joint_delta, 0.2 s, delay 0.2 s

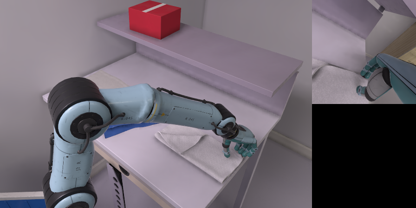R joints -25 2 5 115 2 21 -3, 779 275 45, 2 1 -100, 89 45 2, 34, tips 18 30 148, 25 82 150, 5 81 149, -15 82 144, -33 85 130. Camera 457 -380 788, 3 79 -61, 100 -4 0

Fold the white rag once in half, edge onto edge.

R499511500488498502502500t500500500i500500500m500500500r500500500l500500500
